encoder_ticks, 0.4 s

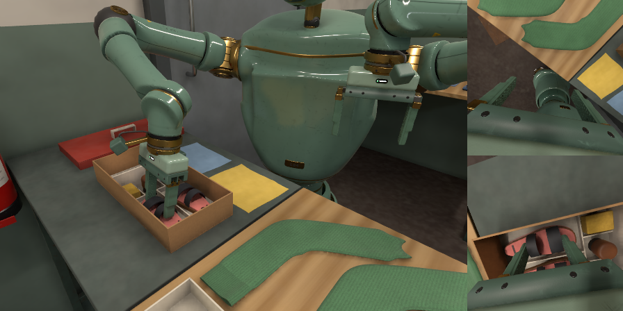R joints -48 141 54 110 112 -77 115, 550 -217 35, 19 -9 -98, -43 -90 0, 63. L joints 136 46 -91 133 -97 111 -129, 370 162 183, 0 0 -100, 0 -100 0, 110. Torso joints 181. Base. Camera 954 105 414, -82 -32 -47, -36 93 0
1498,3656,2658,3297,3320,1168,3356,63,3593,2575,1008,3559,940,3308,577,110,181,0,0,2048

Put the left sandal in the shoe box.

1498,3656,2658,3296,3321,1167,3355,88,3593,2575,1009,3559,940,3308,577,110,181,0,0,2048
